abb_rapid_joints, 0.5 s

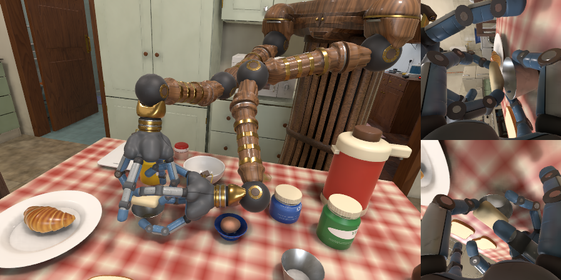R joints -16 64 -23 40 25 -88 -106, 895 140 86, 16 19 -97, -73 68 1, 70, tips 0 -45 179, 122 0 174, 0 45 179, -122 0 174. L joints -31 81 127 87 -1 -93 -83, 891 145 87, 80 -59 -11, -48 -52 -70, 111, tips 0 70 179, 61 0 178, 0 -61 178, -67 -2 179. Torso joints 258. Camera 1052 665 493, -51 -76 -40, -84 54 6
T_ROB_R: MoveAbsJ [-15.7,64.4,-22.6,40.3,25.4,-87.8,-105.8], vmax, fine, tool0;
T_ROB_R: g_MoveTo 70.1;
T_ROB_R: Set_thumb [0.0,-45.0,178.7];
T_ROB_R: Set_index [122.4,0.0,173.8];
T_ROB_R: Set_middle [0.0,44.7,178.8];
T_ROB_R: Set_ring [-122.4,0.0,173.8];
T_ROB_L: MoveAbsJ [-30.9,80.6,127.2,86.6,-0.8,-93.0,-83.2], vmax, fine, tool0;
T_ROB_L: g_MoveTo 110.9;
T_ROB_L: Set_thumb [0.0,69.6,178.8];
T_ROB_L: Set_index [60.8,0.0,178.1];
T_ROB_L: Set_middle [0.0,-60.9,178.1];
T_ROB_L: Set_ring [-67.0,-2.2,178.8];
Set_torso [257.7];

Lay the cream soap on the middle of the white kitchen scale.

T_ROB_R: MoveAbsJ [-13.5,66.8,-23.6,48.3,22.9,-96.2,-101.8], vmax, fine, tool0;
T_ROB_R: g_MoveTo 55.5;
T_ROB_R: Set_thumb [0.0,-37.7,175.6];
T_ROB_R: Set_index [116.1,0.0,176.3];
T_ROB_R: Set_middle [0.0,32.9,175.4];
T_ROB_R: Set_ring [-116.1,0.0,176.3];
T_ROB_L: g_MoveTo 107.8;
T_ROB_L: Set_thumb [0.0,67.1,178.3];
T_ROB_L: Set_index [60.8,0.0,177.9];
T_ROB_L: Set_middle [0.0,-60.8,177.9];
T_ROB_L: Set_ring [-62.2,1.6,178.6];
